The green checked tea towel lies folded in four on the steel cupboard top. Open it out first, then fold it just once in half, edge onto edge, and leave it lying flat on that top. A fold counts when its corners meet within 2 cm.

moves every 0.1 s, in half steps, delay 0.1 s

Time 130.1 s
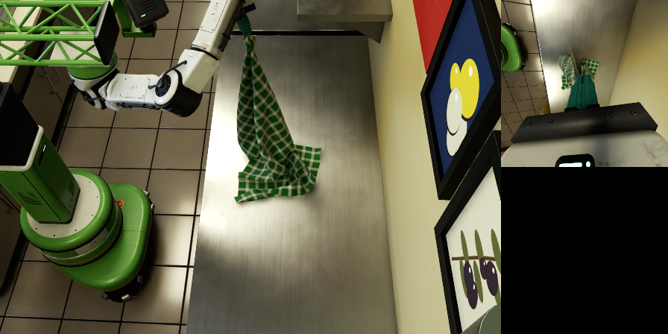C557 R488747521525597505595474520003e447730451

hold
hold
hold
hold
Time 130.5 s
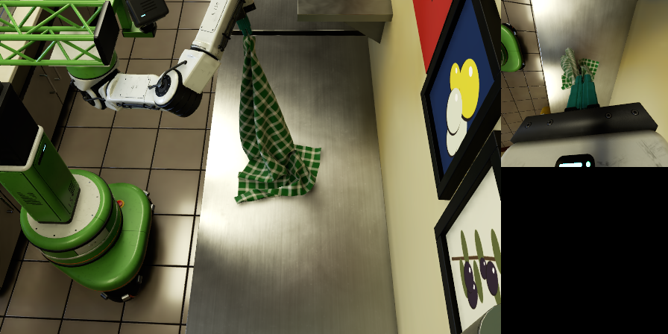C557 R488747521525597505595474520003e447730451

hold
hold
hold
hold
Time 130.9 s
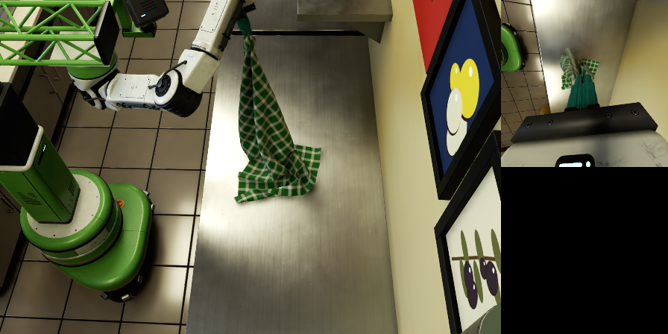C557 R488747521525597505595474520003e447730451

hold
hold
hold
hold
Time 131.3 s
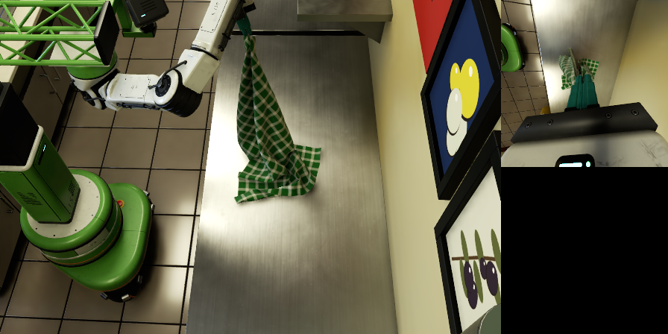C557 R488747521525597505595474520003e447730451

hold
hold
hold
hold
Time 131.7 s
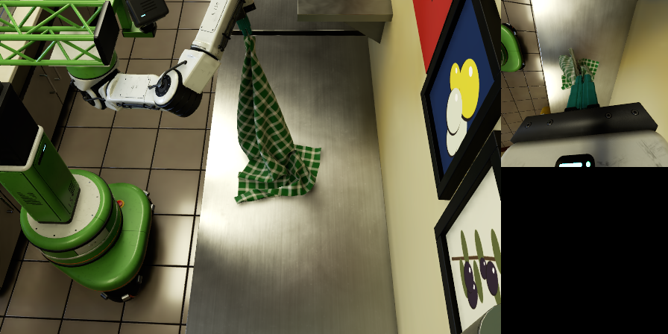C557 R488747521525597505595474520003e447730451

hold
hold
hold
hold
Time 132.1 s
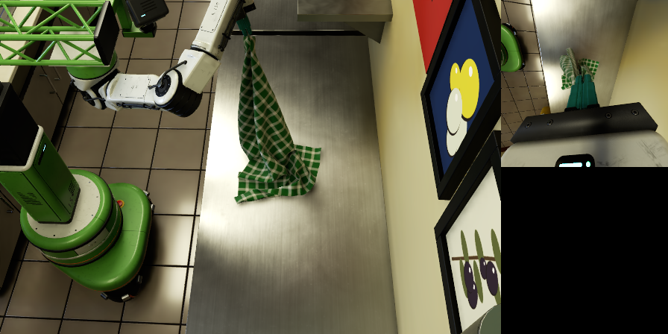C557 R488747521525597505595474520003e447730451

hold
hold
hold
R497508506500498500500
R492518512500494500500e510516502
